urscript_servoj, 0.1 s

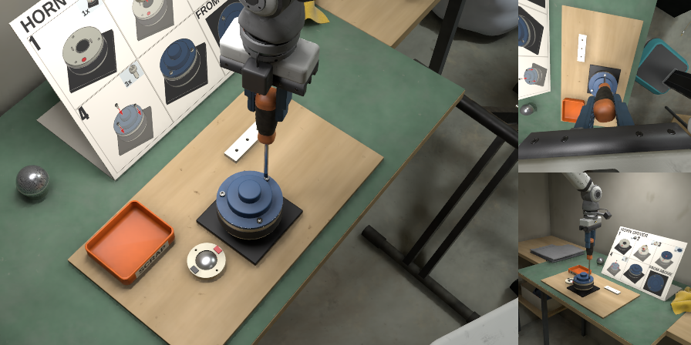R joints -26 24 106 0 50 -103, 515 218 257, 0 0 -100, -78 -63 0, 29. Torso joints 587. Camera 0 494 1014, 48 -24 -84, -45 -89 1
servoj([-0.4463, 0.4141, 1.8499, 0.0032, 0.8767, -1.8032])
rq_move(189)
set_torso([0.587])

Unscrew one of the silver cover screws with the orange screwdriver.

servoj([-0.4437, 0.4171, 1.8512, 0.0045, 0.8718, -1.3048])
rq_move(254)
